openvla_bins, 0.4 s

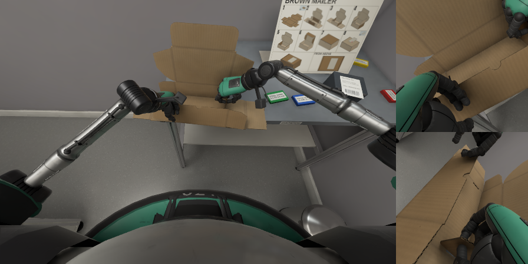R 113 -124 625, 2 29 96, -99 -12 6, 0, tips 16 35 106, 20 49 107, 7 45 59, -10 43 56, -22 42 51. L -90 -63 560, 16 54 83, -11 84 -53, 19, tips 15 -30 124, 24 -64 126, 7 -64 125, -10 -41 65, -21 -39 59. Base. Head 0 57. Camera 515, 0 -50 -87

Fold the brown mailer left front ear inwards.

128 128 128 128 128 128 0 128 128 128 128 128 128 128 128 128 128 128 128 128 128 128 128 129 128 128 130 131 75 128 132 128 128 123 128 128 123 128 128 128 128 128 128 128 128 128 128 128 128
